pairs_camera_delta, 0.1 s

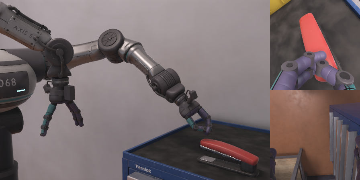R -167 85 675, 0 99 17, 64 -13 76, 83, tips 0 -50 96, 8 49 97, -8 49 97. L 185 102 734, 59 72 -37, -81 51 -30, 0, tips 0 -5 91, 8 6 93, -8 6 93. Camera 307, 0 -99 -17

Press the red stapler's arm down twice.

L: position x=+0 y=+6 z=+1 thumb thumb_x=+0 thumb_y=+7 thumb_z=+4 index index_x=+0 index_y=-6 index_z=+3 middle middle_x=+0 middle_y=-6 middle_z=+3
